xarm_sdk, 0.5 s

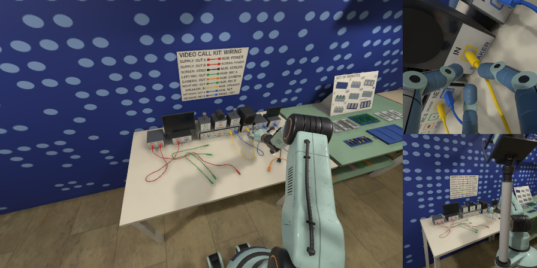R 660 -339 63, 90 -1 -44, -44 4 -90, 22, tips 0 -18 147, 17 10 147, -16 10 147. Base. Head -14 44. Camera 52 190 731, 70 -17 -69, -24 -97 0
arm.set_servo_cartesian([660.0, -339.1, 63.5, -116.4, 1.8, -91.7])
arm.set_gripper_position(130)
arm.move_thumb(0.0, -17.9, 146.8)
arm.move_index(16.9, 9.8, 147.1)
arm.move_middle(-16.3, 10.0, 147.3)
base.move(0.0, 0.0, 0.0)
head.move(-14.0, 43.9)

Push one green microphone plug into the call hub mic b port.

arm.set_servo_cartesian([618.6, -262.1, 88.0, -139.6, 9.7, -115.1])
arm.set_gripper_position(121)
arm.move_thumb(0.0, -18.4, 146.8)
arm.move_index(16.3, 9.2, 146.9)
arm.move_middle(-16.4, 9.9, 147.5)
base.move(0.1, 0.0, 0.0)
